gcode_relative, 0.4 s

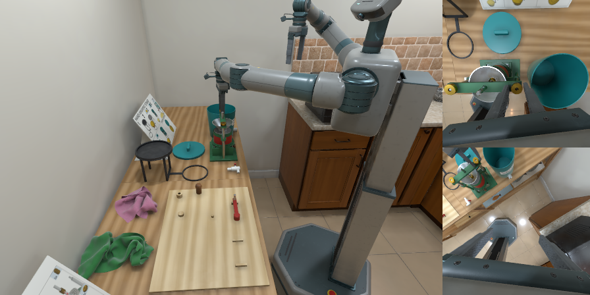R 396 -275 514, 0 0 -100, -19 -98 0, 128. L 732 -67 240, 0 0 -100, 62 -79 0, 40. Base. Camera 94 1114 771, 41 -76 -51, -88 -47 -1

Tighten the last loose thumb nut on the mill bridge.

T2 G91 G1 X0.1 Y0.3 Z-0.2 A0.0 B0.0 C47.1 S40.4
